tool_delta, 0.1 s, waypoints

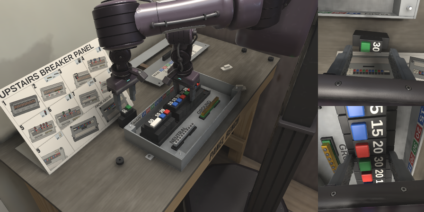R 93 677 857, 11 98 15, -81 0 59, 57. L -127 649 780, 1 100 0, -64 0 -77, 60. Base. Camera 1572, -1 65 76, 100 1 0

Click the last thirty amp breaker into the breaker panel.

R495502470501500500500 L498501520499500499500 B500500500
